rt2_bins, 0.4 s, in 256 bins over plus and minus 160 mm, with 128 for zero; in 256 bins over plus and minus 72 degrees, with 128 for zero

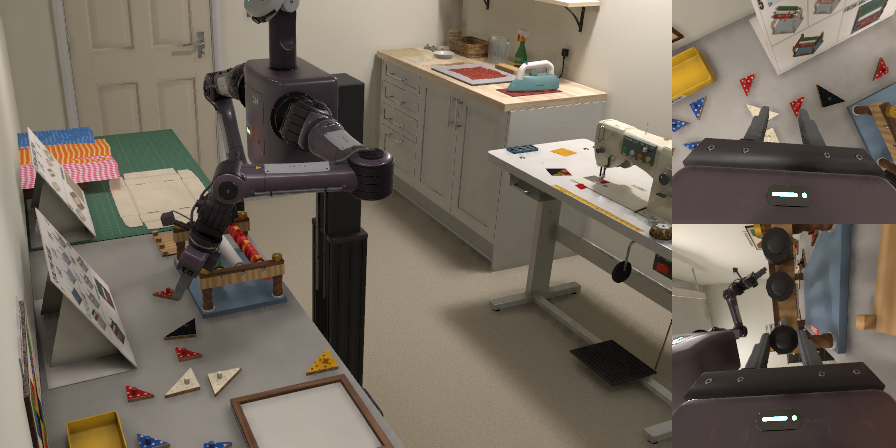R 157 -203 106, 22 97 0, 0 0 -100, 39. L 417 376 213, 37 -21 -91, -51 -86 0, 42. Base. Camera 655 1797 997, -36 -84 -41, -92 38 1

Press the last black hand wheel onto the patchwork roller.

0 142 135 129 128 128 128 188 128 128 128 128 128 128 157 128 128 128
